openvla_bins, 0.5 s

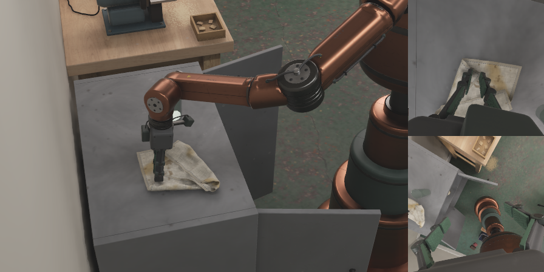R 187 -567 1907, 3 75 66, 53 -57 62, 138. L -131 102 1760, -8 76 65, -16 -65 74, 21. Camera 2177, -3 -75 -67

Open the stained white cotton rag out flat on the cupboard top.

128 128 128 128 128 128 255 128 134 133 128 128 128 40
